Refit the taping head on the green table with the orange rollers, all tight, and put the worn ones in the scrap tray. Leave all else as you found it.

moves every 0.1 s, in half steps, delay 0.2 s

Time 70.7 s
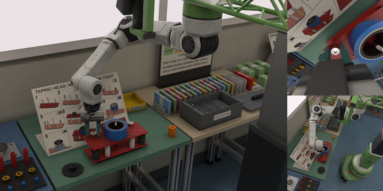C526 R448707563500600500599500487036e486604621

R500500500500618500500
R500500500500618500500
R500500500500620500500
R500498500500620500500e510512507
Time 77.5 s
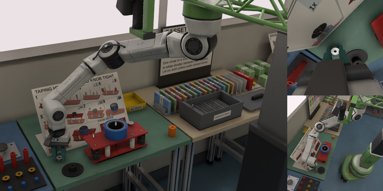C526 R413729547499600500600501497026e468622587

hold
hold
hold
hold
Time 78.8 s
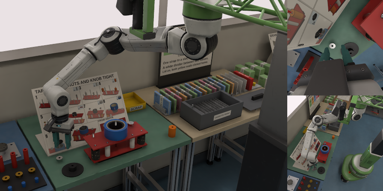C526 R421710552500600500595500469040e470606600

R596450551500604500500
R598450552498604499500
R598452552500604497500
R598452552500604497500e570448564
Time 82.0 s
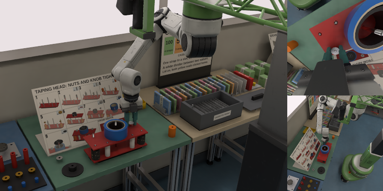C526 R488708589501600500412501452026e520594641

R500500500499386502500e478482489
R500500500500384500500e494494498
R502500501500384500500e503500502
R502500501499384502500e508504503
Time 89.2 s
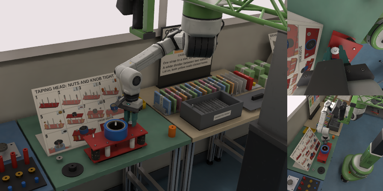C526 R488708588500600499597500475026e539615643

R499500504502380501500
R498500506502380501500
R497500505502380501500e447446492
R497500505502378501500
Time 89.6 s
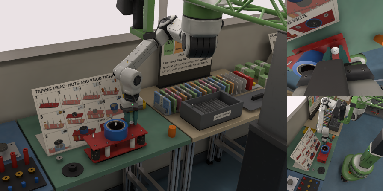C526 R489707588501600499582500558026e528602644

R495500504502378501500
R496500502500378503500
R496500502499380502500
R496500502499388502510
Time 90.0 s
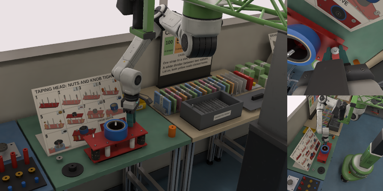C526 R489707588501600500508500600026e517591640

R496500499500428500500
R496500499502470501500
Re503504502
hold
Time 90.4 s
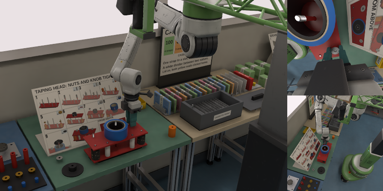C526 R488707588501600500447500585033e509585636

hold
hold
hold
hold
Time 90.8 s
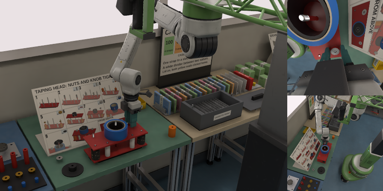C526 R488707588500600500446500584036e510586637

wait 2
R502502501500550500500
R503502500499598502500e578564536
R501502498499620502500
R500500500500622500500
R497500500500620500500e558560512
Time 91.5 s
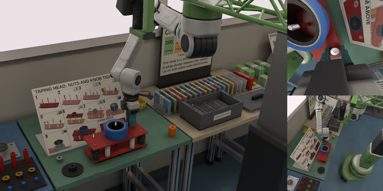C526 R489708588500600500488500599036e521595642

R500500500500620500500
R500500500500620500500
R500500500500620500500
R500500500500620500500e554562497
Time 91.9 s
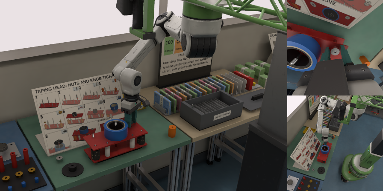C526 R488708588500600500568500573036e533607644

R501498498500622500500
R500500500500622500500
R500500500500620500500e549566483
R500500500501620498500
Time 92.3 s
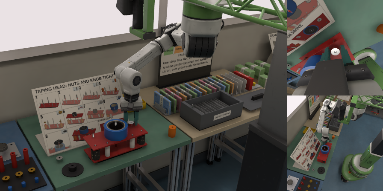C526 R488708588500600499600500494036e544620643

R501500498501620498500e544570472
R500500500502616501500
R500500500502612501500e532550476
R500500500500612500500
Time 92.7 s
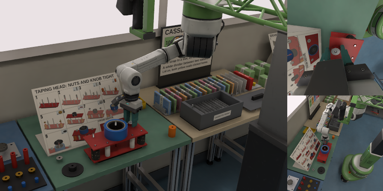C526 R488708588501600499560499420036e554634637

R500500500500616500500
R501498498500620500500e535572451
R500498500501620498500
R498500499501620498500e527574438
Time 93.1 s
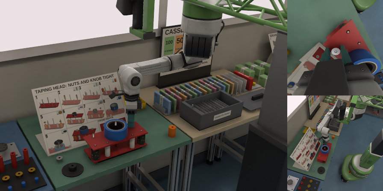C526 R488708589500600499482499402036e560646630

R500500500501620498500
R500500500500622500500
R500500500500618500464e517568424
R500500500501582498500
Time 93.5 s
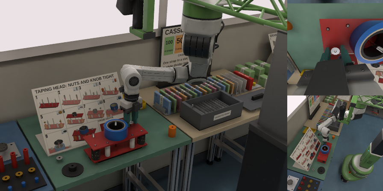C526 R488708589500600499413500451036e566661617

hold
R500500500
R501500498500500500500
hold
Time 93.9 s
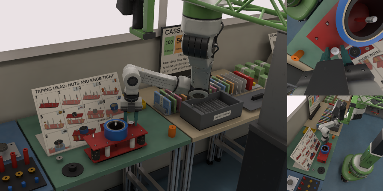C526 R488708589500600500400500496033e566667609

R500500500500496500500
R500500500500460500500
R500500500499414502500e492452556
R500500500499386502500
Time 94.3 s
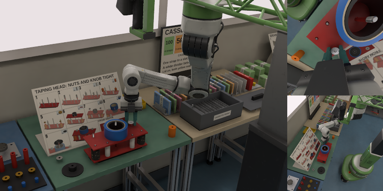C526 R488708589501600500400501493026e566665612

R501500498500380500500e479430571
R501500498500378500500
R501500498500378500500e472428561
R503500500500378500500
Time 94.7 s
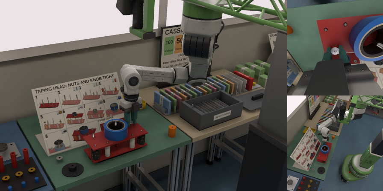C526 R488708588500600500435500424026e562651626

R502500501500378500500e465428549
R503500502500378500500
R503500502500378500500
R503500502500378500500e460430533
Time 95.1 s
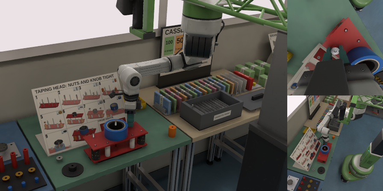C526 R488708588500600500517500401026e554636636

R502500504500378500500
R502500504502378501500
R502500504502378501500e453430518
R501500506502378501500
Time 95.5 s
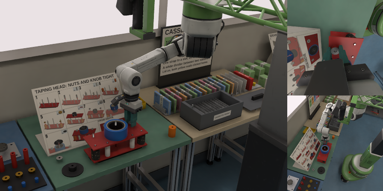C526 R488708588500600499586499450026e545622642

R501500506502378501500e453438508
R499500504502378501500
R499500504502378501500
R499500504502378501500
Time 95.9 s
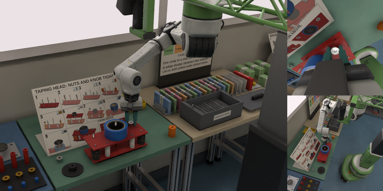C526 R488708588500600499594500534026e535609644

R499500504502378501500
R498500503500378503500e449448489
R498500503500378503500
R498500503500378503500
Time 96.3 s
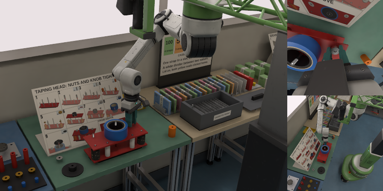C526 R489708588501600499535500594026e523597642

R496500502499382502510
R497500500500418500500
R497500500502464501500
hold
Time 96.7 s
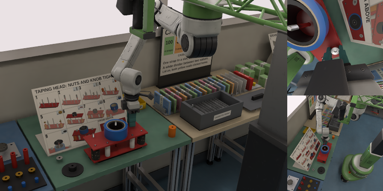C526 R489708589501600499454501589026e512587638

R497500500499498502500
hold
R500498500500502500500
R501498498500540500500
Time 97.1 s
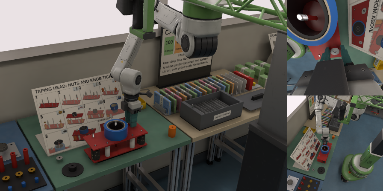C526 R488708589500600499447501585036e512587638

R501500498500586500500e556550525
R502502501500614500500e586578531
R500500500501620498500e580576525
R500498500500620500500
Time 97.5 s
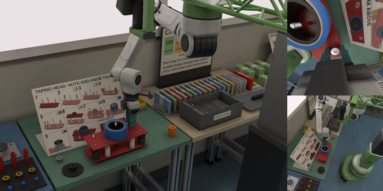C526 R488708588500600499484501599036e522595642

R500498500500620500500
R500502500500620500500e552560503
R500500500501620498500
R500500500501620498500e552564495
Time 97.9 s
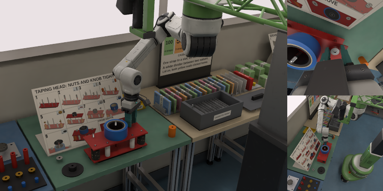C526 R488707589500600499565500576036e534608644

R500500500500620500500
R500500500502622501500
R501500498502620501500e547566482
R500500500500616500500
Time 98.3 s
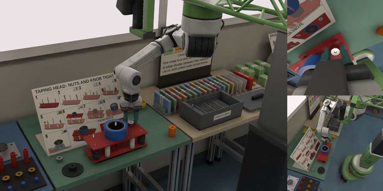C526 R488708589500600499600500499036e545621642

R500500500500614500500
R500500500501614498500e531552478
R501500498500616500500
R500500500500618500500
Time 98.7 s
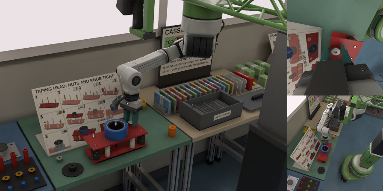C526 R488708589500600499566500425036e553634638

R500498500500620500500e534570456
R498498499501620498500
R500500500501620498500e529574442
R500500500501620498500
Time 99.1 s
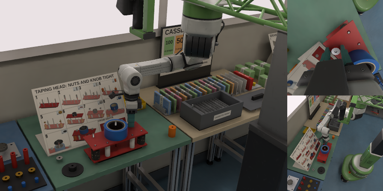C526 R488707589500600499486499401036e561647629

R500500500500622500500
R500500500502620501500e520570426
R500500500501620498464
R501500498501590498500
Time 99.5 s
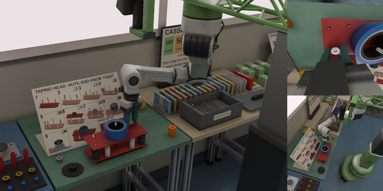C526 R488708589500600499415499448036e566662615

R501500498501544498500
hold
hold
hold
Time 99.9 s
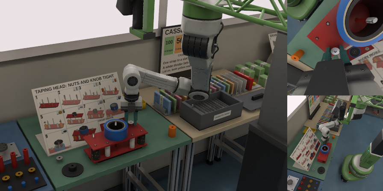C526 R488708588500600500400500497027e567669607

hold
hold
R500500500500450500500e498476530
R500500500500402500500
R500500500500380500500e484434577
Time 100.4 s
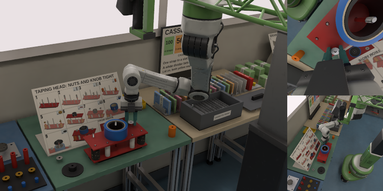C526 R488708588500600500401500484026e567667609

R500500500500378500500
R500500500500378500500
R502500501500378500500e473428562
R502500501500378500500
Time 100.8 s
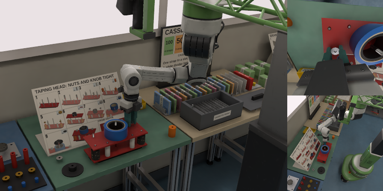C526 R488708588500600500448500415026e562652625

R502500501500378500500
R502500501500378500500e466428544
R502500501500378500500
R500500503500378500500
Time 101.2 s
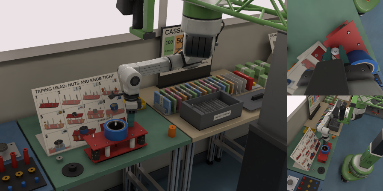C526 R488707588500600500532500405026e555637636

R500500503500378500500e458432529
R500500503500378500500
R500500503500380500500
R500500503500380500500
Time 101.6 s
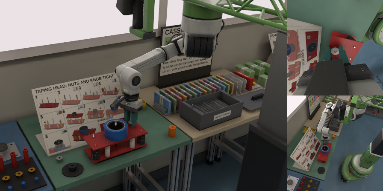C526 R488707588500600500593500464026e546623642

R500500503502378501500e451438510
R499500504502378501500
R499500504500378500500
R499500504499378502500
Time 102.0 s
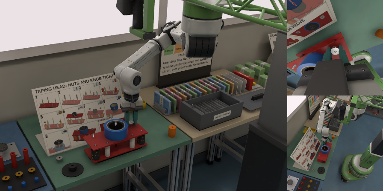C526 R488707588501600500588500547026e535610644

R498500503500378503500
R498500503500378503500e448448487
R499500502502378501500
R499500502502378501500
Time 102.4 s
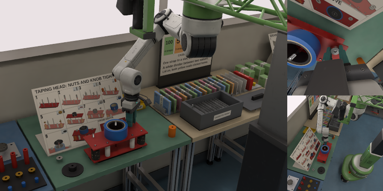C526 R488707588500600499520500598026e524598643

R499500502499386502510e451456480
R499500502499426502500
R499500502502470501500
hold
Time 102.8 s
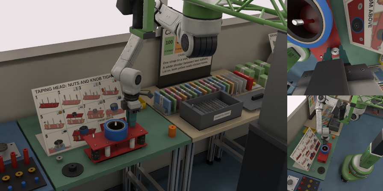C526 R488707588500600499449501586026e515589639

R500500500500500500500
hold
R500500500500508500500
R500498500500548500500
